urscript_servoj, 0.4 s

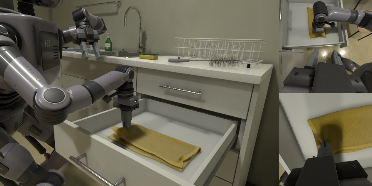R joints 51 29 -54 93 54 -100 2, 477 -177 674, 7 2 -100, 72 -69 4, 3. L joints 109 21 -82 123 88 -68 49, 327 -47 933, 29 -49 -82, -86 -51 0, 43. Torso joints 207. Camera 432 -877 998, 13 96 -26, 99 -12 5
servoj([0.8841, 0.5130, -0.9484, 1.6297, 0.9359, -1.7419, 0.0372]) # right
rq_move(246) # right
servoj([1.9049, 0.3648, -1.4254, 2.1470, 1.5304, -1.1891, 0.8588]) # left
rq_move(139) # left
set_torso([0.207])

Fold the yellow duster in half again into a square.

servoj([0.8831, 0.5144, -0.9465, 1.6298, 0.9377, -1.7405, 0.0361]) # right
rq_move(186) # right
